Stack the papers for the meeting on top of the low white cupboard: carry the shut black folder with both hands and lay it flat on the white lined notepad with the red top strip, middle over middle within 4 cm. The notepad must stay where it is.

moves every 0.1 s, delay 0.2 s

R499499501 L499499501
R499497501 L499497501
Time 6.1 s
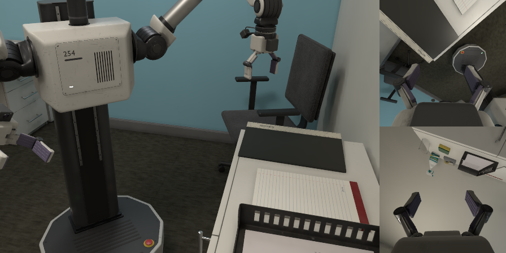C526 R426585385579534450536540584096e347506448 L558589521500600500414500449096e530509591

R499492501e502494499 L499492501e500492497
R499485501e502486498 L499484501e500484497
R499477500e502479498 L499477501e500477497
R498472501e501475501 L498471501e498474497
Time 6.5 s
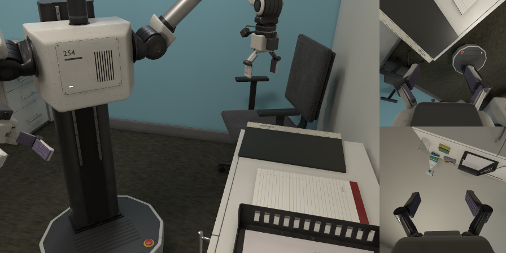C526 R426584385579534450536540584096e347505448 L558587521500600500414500449096e530509591

R498470501e501475502 L498471501e498473497
R498473501e502476500 L499473501e499474496
R499474500e503476499 L499474500e500474496
R499476500e503477498 L499475500e500475496
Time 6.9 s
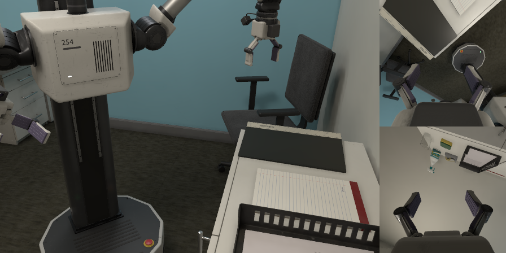C526 R426573385579534450536540584096e347496449 L558577521500600500414500449096e529500591

R499476500e503477499 L499475500e500475497
R499475501e502477499 L499475501e500476497
R499476501e503477499 L499476501e500476497
R499476501e503478499 L498476501e500476497
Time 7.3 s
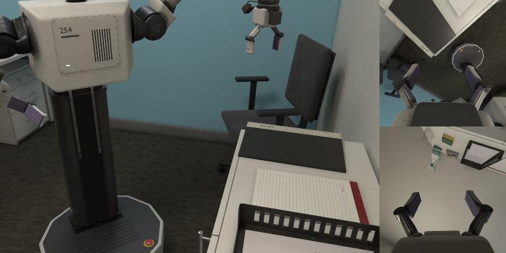C526 R426564385579535450536540584096e347487449 L558568521500600500414500449096e529491591

R499477501e502478498 L498477501e500476497
R499478501e503478498 L499478501e501477497
R498482501e504480495 L499482501e503478497
R498489501e504487495 L499488501e503485497
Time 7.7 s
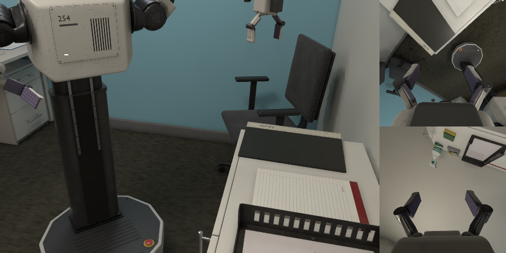C526 R426555385579534450536540584096e347478449 L558559521500600500414500449096e529482591

hold
L499499501
hold
hold
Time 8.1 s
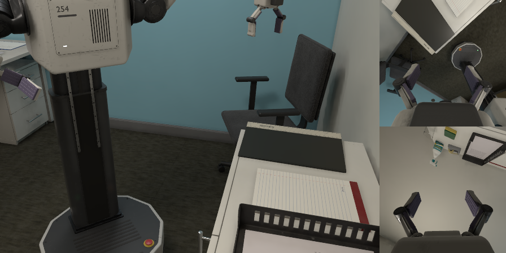C526 R426552385579535450536540584096e347472448 L558555521500600500414500449096e530476591

hold
R503505507498497499500 L504506502497499502496
R507513513495493499495 L511514503494498505489
R514524522492489499500 L521524504491496509500
R519530528489486499492 L529530505490494511492
